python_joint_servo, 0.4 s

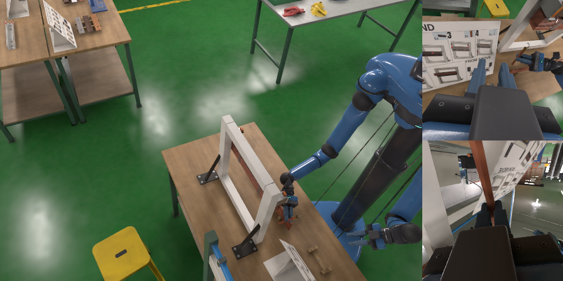R joints -2 8 82 80 -53 85, 613 -26 1033, 59 80 -13, -81 56 -19, 11. L joints 23 18 129 49 -104 -18, 551 235 1245, 65 -52 -55, -52 -84 17, 25. Torso joints 793. Base. Camera 1358 362 2521, -35 -53 -77, -85 52 3
right.servo_j([-0.028, 0.133, 1.432, 1.405, -0.917, 1.476])
right.gripper.move(0.011)
left.servo_j([0.394, 0.311, 2.247, 0.853, -1.807, -0.311])
left.gripper.move(0.025)
torso.move(0.793)
base.move(0.000, 0.000, 0.000)

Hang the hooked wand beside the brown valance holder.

right.servo_j([0.141, 0.133, 1.306, 1.743, -1.087, 1.338])
right.gripper.move(0.000)
